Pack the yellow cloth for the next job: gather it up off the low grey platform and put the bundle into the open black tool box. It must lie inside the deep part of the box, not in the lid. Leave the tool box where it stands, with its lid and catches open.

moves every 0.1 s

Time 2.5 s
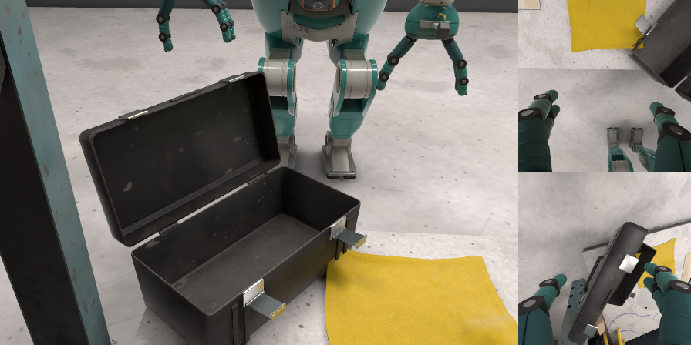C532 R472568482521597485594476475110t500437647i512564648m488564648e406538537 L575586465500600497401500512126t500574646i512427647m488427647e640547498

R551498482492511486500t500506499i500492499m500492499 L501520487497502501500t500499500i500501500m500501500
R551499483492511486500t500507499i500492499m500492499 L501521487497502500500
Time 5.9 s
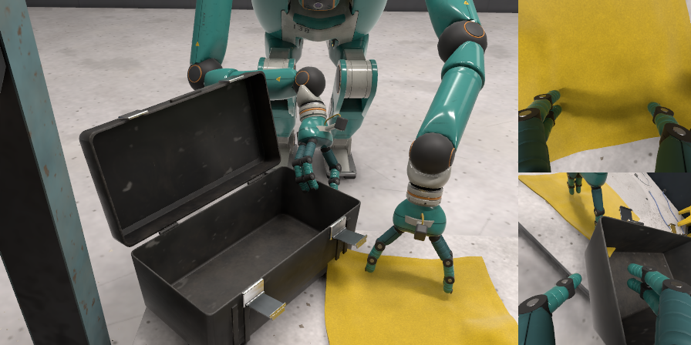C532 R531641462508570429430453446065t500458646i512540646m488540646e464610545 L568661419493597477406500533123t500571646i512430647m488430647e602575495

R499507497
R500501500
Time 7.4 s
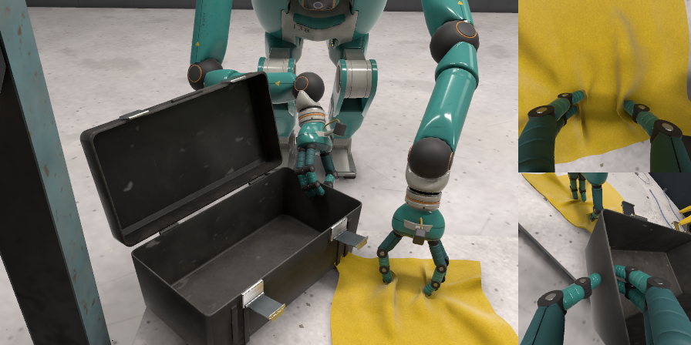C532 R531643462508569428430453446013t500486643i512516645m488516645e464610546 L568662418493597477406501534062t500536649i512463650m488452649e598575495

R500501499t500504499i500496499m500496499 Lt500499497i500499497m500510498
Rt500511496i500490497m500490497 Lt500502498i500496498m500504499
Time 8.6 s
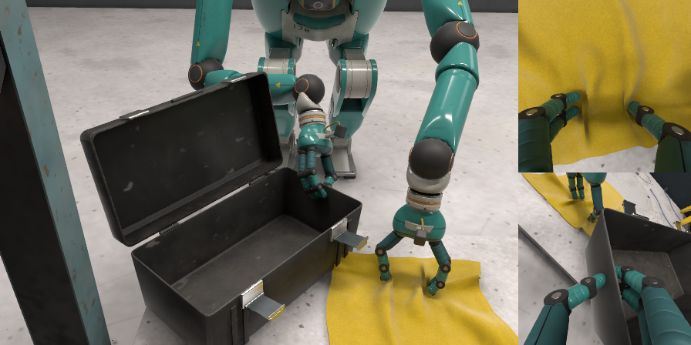C532 R531643461509569429430453446000t500493642i512511645m488507644e465610546 L568663418493597477406501533061t500538645i512461646m488459646e598576495

Lt500463489i500529494m500533494
Lt500468488i500528493m500532492
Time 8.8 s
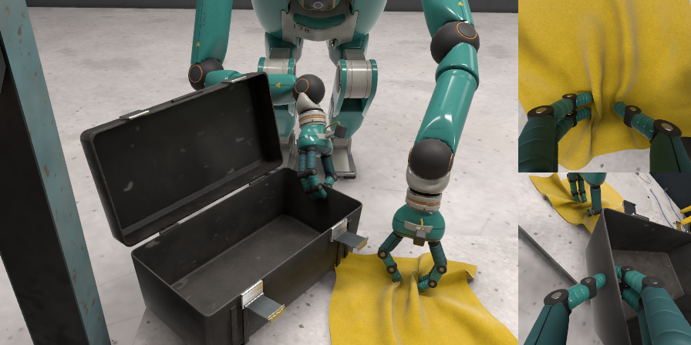C532 R531643461509569429430453446000t500494642i512511645m488507644e465610546 L568663419492597477406501533019t500516640i512479643m488479643e598576495

Lt500481493i500519495m500522495
R499502498 Lt500495500i500508499m500508499
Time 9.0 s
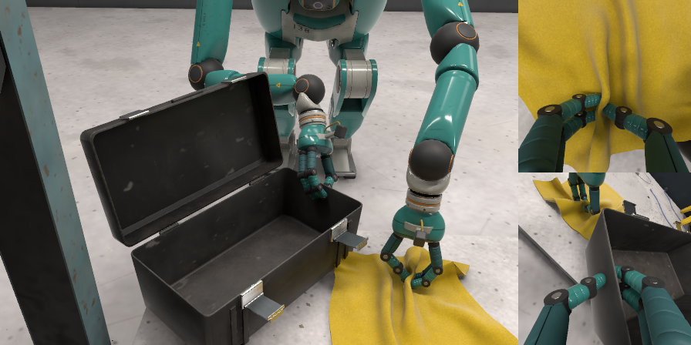C532 R531643461509569429430453446000t500494642i512511645m488507644e465610546 L568664419492597477406500533000t500506636i512489641m488489641e598576496

Lt500507505i500497503m500497503
Lt500518508i500488505m500487505
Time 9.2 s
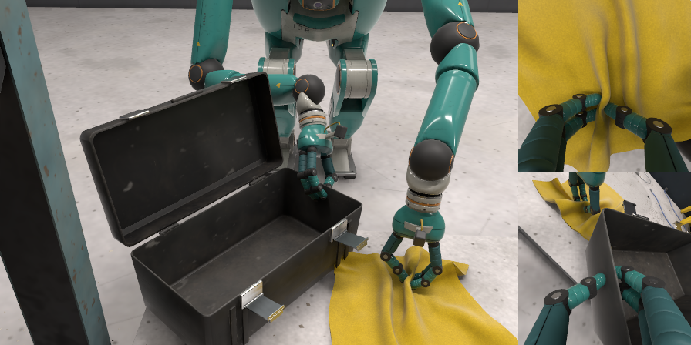C532 R531643461509569429430453446000t500494642i512511645m488507644e465610545 L568663419492597477406500533002t500508638i512488642m488489642e598576496

L500501499t500517508i500489505m500489505
R499503499 L501502499t500511505i500493503m500489505
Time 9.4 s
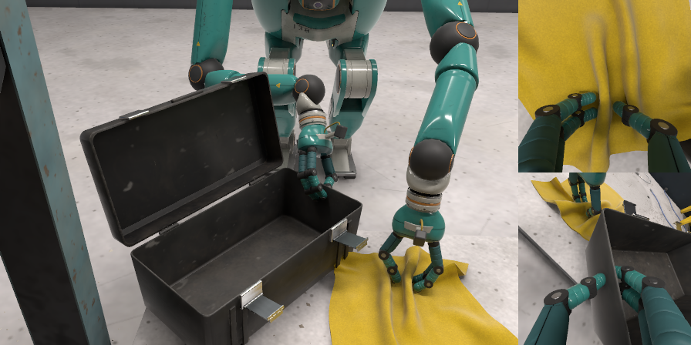C532 R531643461509569429430453446000t500494642i512511645m488507644e465610545 L568663418492597477406500533023t500522644i512479646m488484644e598576495

Rt500524485i500476488 Li500499501
R499503499 L501504501t500496501i500504500m500498503
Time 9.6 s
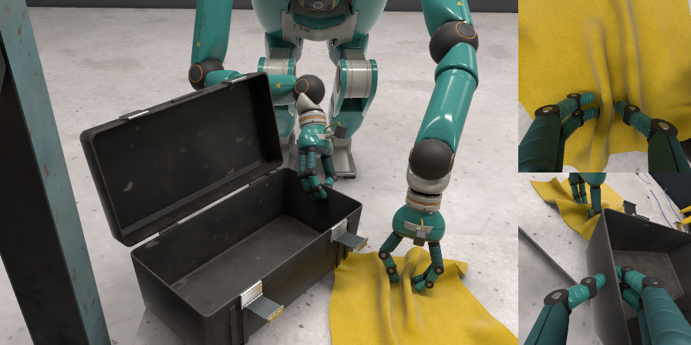C532 R531643461509569428430453446000t500494642i512511645m488507644e465610545 L568663418492597477406500533025t500523645i512479647m488483645e598576495

R499503498 Li500505500m500500502
Lt500495500i500505500m500501502
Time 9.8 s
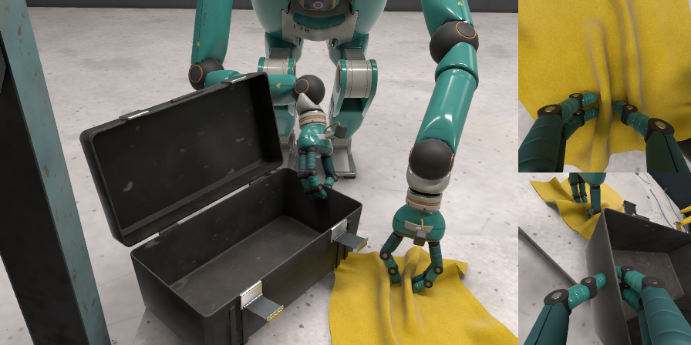C532 R531643460509569428430453446000t500494642i512511645m488507644e465610545 L568663418492597477406500533019t500520646i512482647m488484645e598576495

L501504501t500494500i500505500m500502502
Lt500494500i500505500
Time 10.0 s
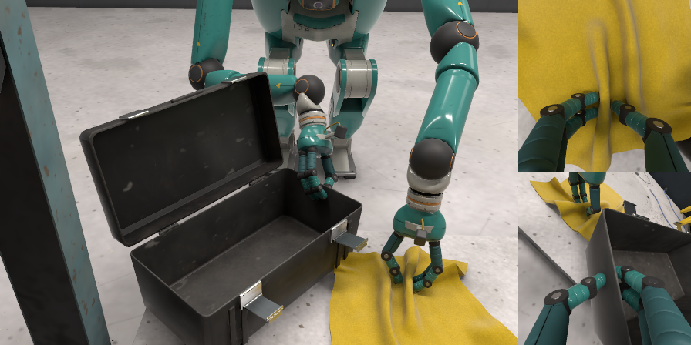C532 R531643460509569428430453446000t500494642i512511645m488507644e465610545 L569663418492597477406500533014t500517646i512484647m488486646e598576495

R499504499 Lt500495500i500505500m500503501
Lt500494500i500505500m500503501
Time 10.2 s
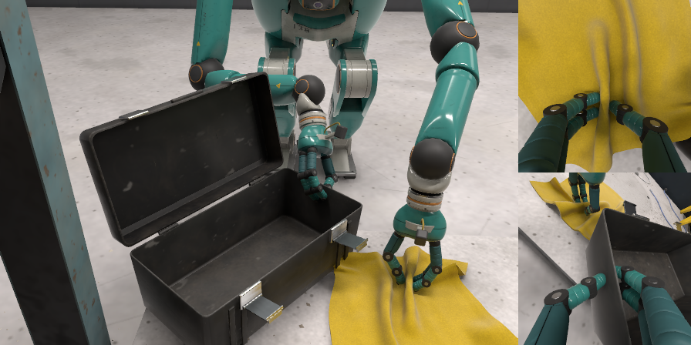C532 R531644460509569428430453446000t500494642i512511645m488507644e465610545 L569663418492597477406501533009t500513646i512487647m488487646e598576495

Rt500523486i500476487 L499504502t500495500i500505500m500504501
Lt500495500i500505500m500499501
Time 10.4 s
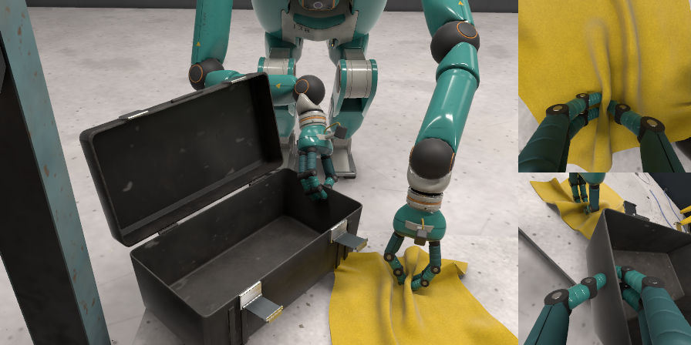C532 R531644460509569428430453446000t500494642i512511645m488507644e465610545 L569663418492597477406500533004t500511646i512490647m488489646e598576495

Lt500494500i500505500
L499504501t500494499i500506499
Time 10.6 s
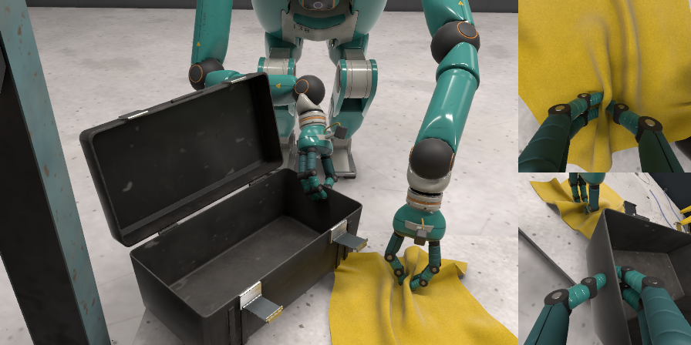C532 R531644460509569428430453446000t500494642i512511645m488508644e465610545 L568663418492597477406500533002t500509646i512490648m488488646e598576495

Lt500493499i500507499
Lt500498499i500508499
Lt500489495i500510496m500506498
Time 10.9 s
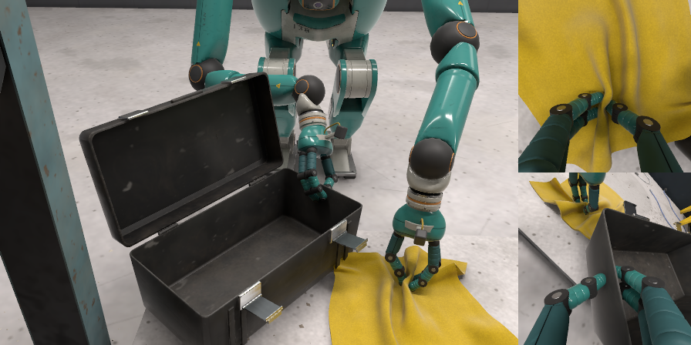C532 R531644460509569428430453446000t500494642i512511645m488508644e465610545 L568663418492597477406500533002t500509647i512492649m488487646e598576495

Lt500476487i500520490m500516494
Lt500466477i500528483m500524488
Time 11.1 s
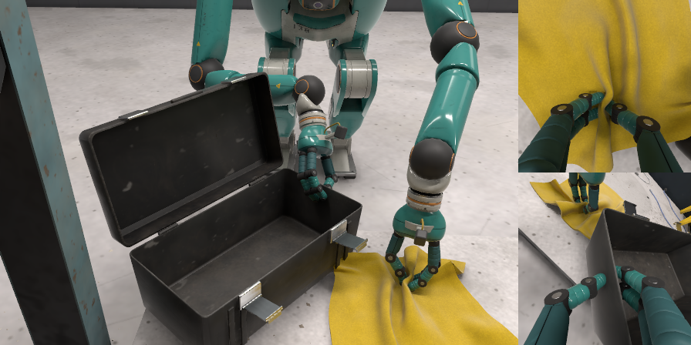C532 R531644460509569428430453446000t500494642i512511645m488508644e465610545 L568663418492597477406500533000t500507646i512492648m488490645e598576495

Lt500466476i500529483m500524488
hold
Rt500522487i500475486m500480489
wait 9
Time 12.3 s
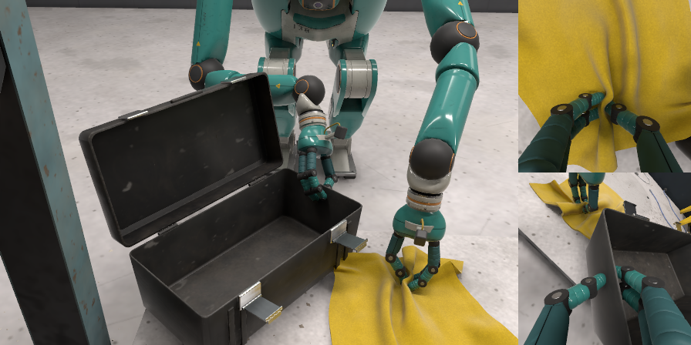C532 R531644460509569428430453446000t500494642i512511645m488508644e465610545 L568663418492597477406500533000t500506646i512492648m488491645e598576495

L501492504500501500500
L502480507501502500500
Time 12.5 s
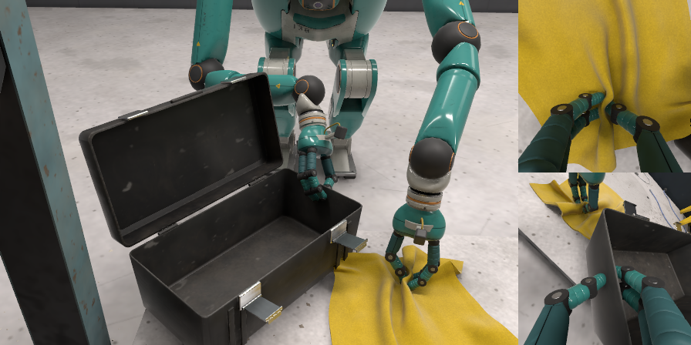C532 R531644460509569428430453446000t500494642i512511645m488508644e465610545 L568662419492597477406500533000t500506646i512492648m488491645e601576495

R500505500 L502470511501503499500
R500506500 L499465514501504499500
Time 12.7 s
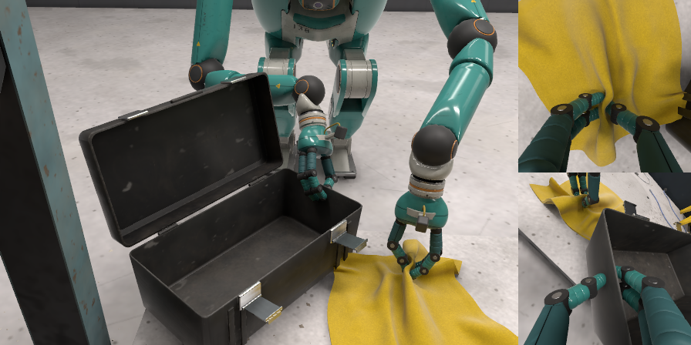C532 R531644460509569428430453446000t500494642i512511645m488508644e465610545 L569655421492597478407501536000t500506646i512492647m488491645e609574495

Rt500521488i500474485 L495465515501504500500
L489467514501504500500
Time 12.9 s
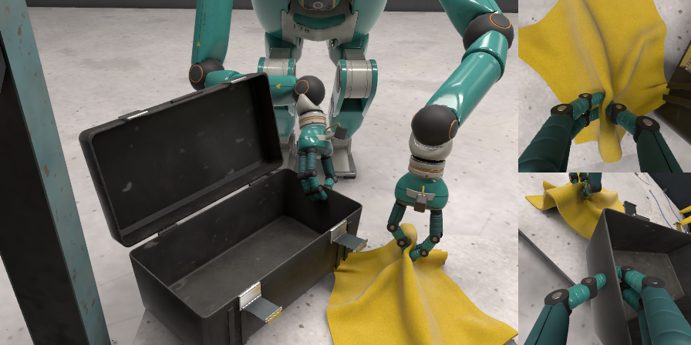C532 R531644460509569428430453446000t500494642i512511645m488508644e465610545 L568647425492597478408501538000t500506646i512492647m488491645e616571496

L484469515501504500500
L482470516501503500500
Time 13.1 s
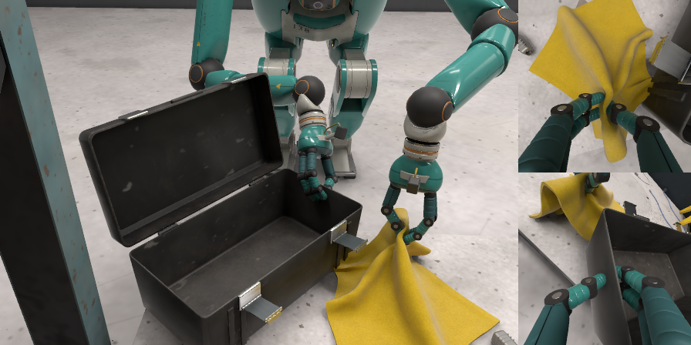C532 R531644460509569428430453446000t500494642i512511645m488508644e465610545 L565641428491597479409501541000t500506646i512492647m488491645e618569495

L482472515501503499500
L483474514501503499500
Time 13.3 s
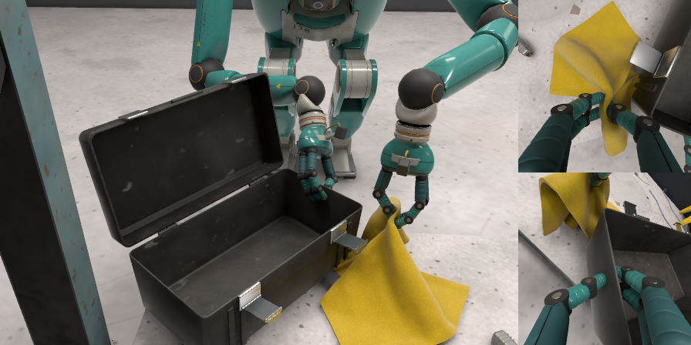C532 R531644460509569428430453446000t500494642i512511645m488508644e465610545 L561634431492597479410502543000t500506646i512492647m488491645e619567495

L485474511500503500500
L488472507499504500500
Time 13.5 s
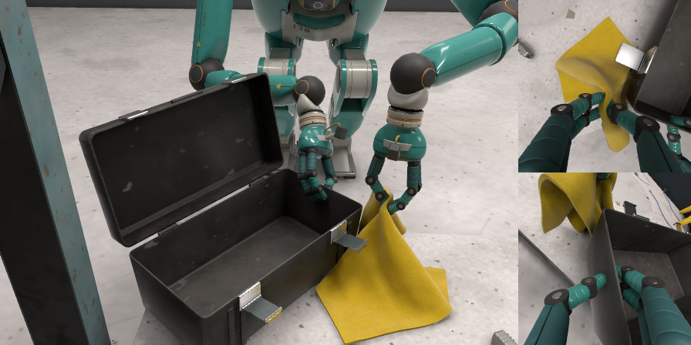C532 R531644460509569428430453446000t500494642i512511645m488508644e465610545 L557629434491597479411502545000t500506646i512492647m488491645e620565494

L492471503499505500500
L495470500499504500500
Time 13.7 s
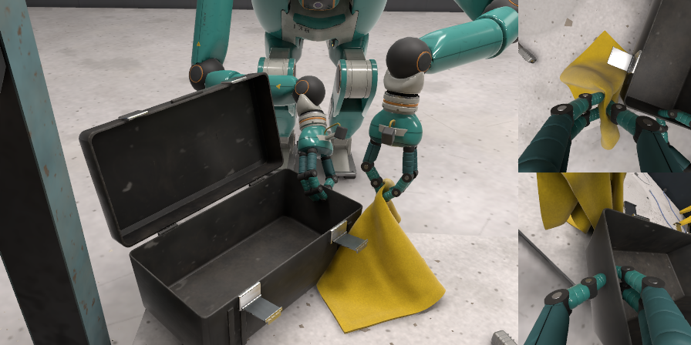C532 R531644460509569428430453446000t500494642i512511645m488508644e465610545 L555622435491597478412503548000t500506646i512492647m488491645e620562493

L497469500499504500500
L497468501499504499500
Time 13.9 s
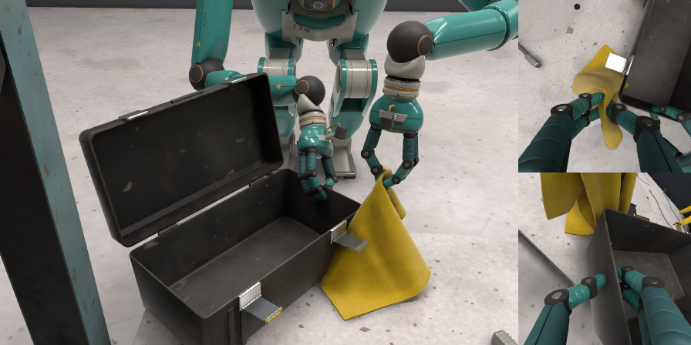C532 R531644460509569428430453446000t500494642i512511645m488508644e465610545 L555615435490597477414503550000t500506646i512492647m488491645e621559492

L497468501499504499500
L497468500498504500500
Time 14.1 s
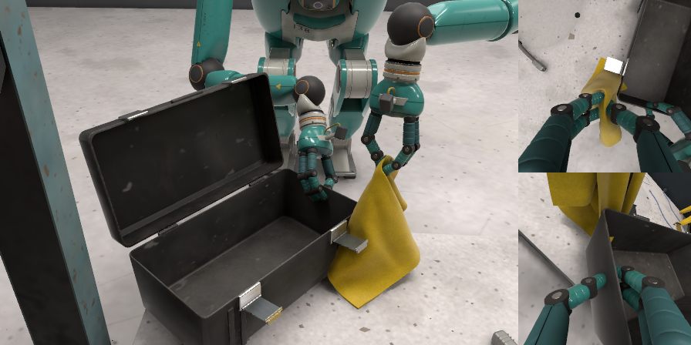C532 R531644460509569428430453446000t500494642i512511645m488508644e465610545 L554608435490597477415504553000t500506646i512492647m488491645e621556491

L497467499498504500500
L496466499498504500500
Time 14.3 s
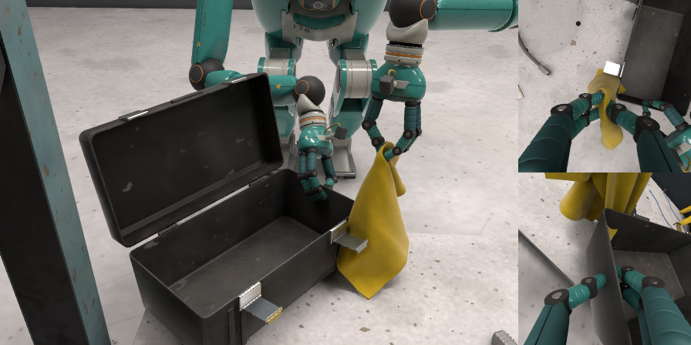C532 R531644460509569428430453446000t500494642i512511645m488508644e465610545 L554601435489596475417505555000t500506646i512492647m488492645e622553490

Rt500520489i500473484 L496466499498505500500
L498466500497505501500
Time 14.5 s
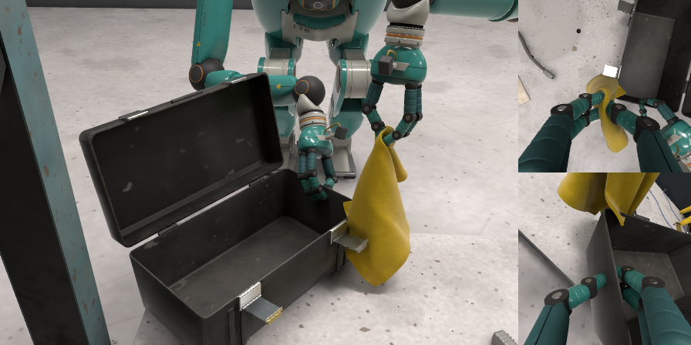C532 R531644460509569428430453446000t500494642i512511645m488508644e465610545 L553594435489596474419506558000t500506646i512492647m488492645e622550490

L498465499496504501500
L498465499496505501500
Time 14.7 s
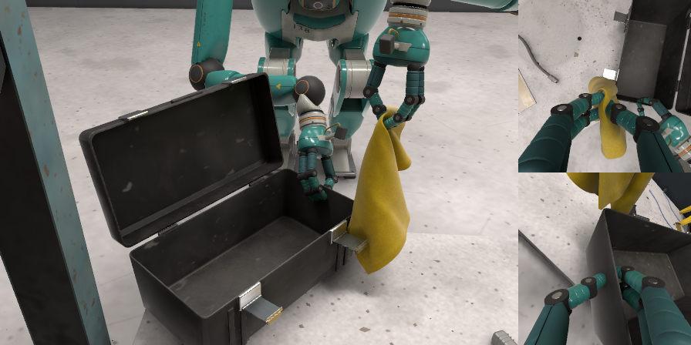C532 R531644460509569428430453446000t500494642i512511645m488508644e465610545 L552586435487595471421507560000t500506646i512492647m488492645e623546489

L498464498495505501500
L498462498495505502500
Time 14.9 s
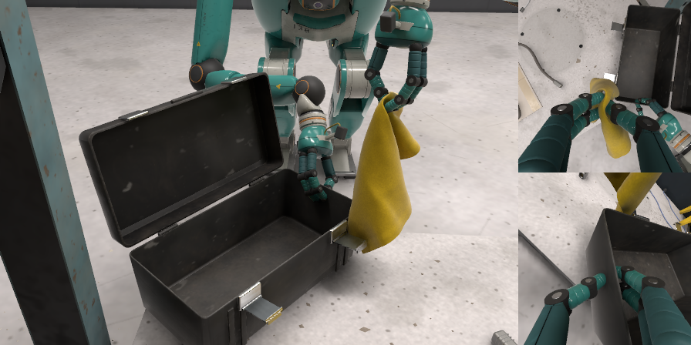C532 R531644460509569428430453446000t500494642i512511645m488508644e465610545 L552578434485594468423509563000t500506646i512492647m488492645e623543489

L498464499496505501500
L498469499496504501500
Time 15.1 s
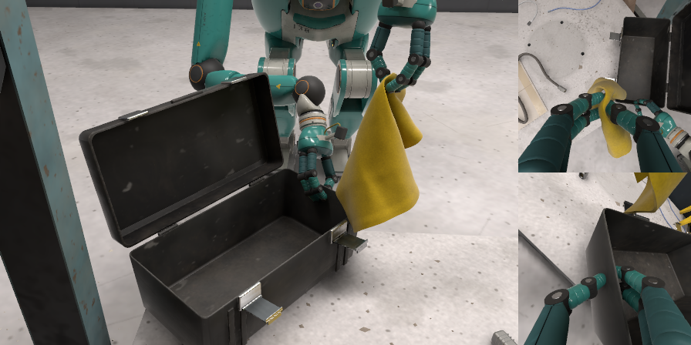C532 R531644460509569428430453446000t500494642i512511645m488508644e465610545 L551570434483592466425510566000t500506646i512492647m488492645e623539489

L499482499498503501500
hold
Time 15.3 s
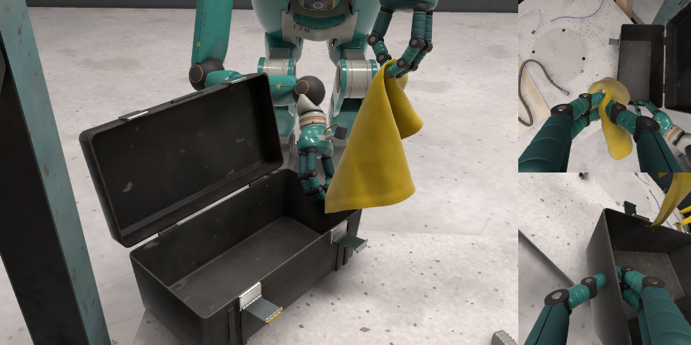C532 R531644460509569428430453446000t500494642i512511645m488508644e465610545 L551565434481592464427511567000t500506646i512492648m488492645e624538489

L500500499500500500500
hold
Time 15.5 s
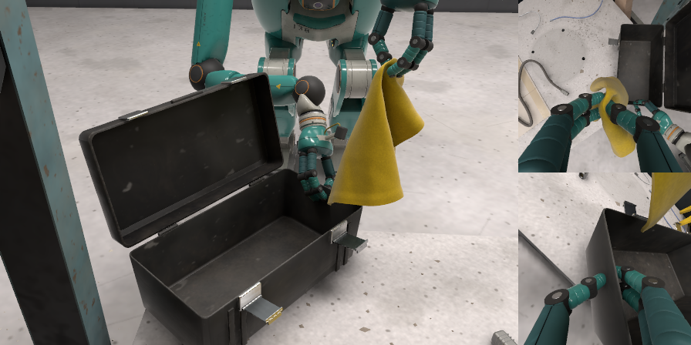C532 R531644460509569428430453446000t500494642i512511645m488508644e465610545 L551565434481592465427511567000t500506646i512492648m488492645e624537489

hold
L500501500
